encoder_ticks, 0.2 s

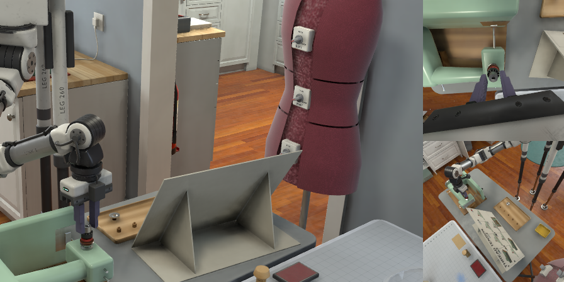R joints 33 61 -61 94 59 -116 20, 780 70 169, 1 0 -100, -44 90 0, 28. Torso joints 668. Base. Camera 2052 -250 901, -84 41 -37, 41 91 7
2419,2739,1349,3117,2719,725,2278,28,668,0,0,2048

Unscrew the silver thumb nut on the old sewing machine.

2419,2739,1349,3117,2719,725,2279,25,668,0,0,2048
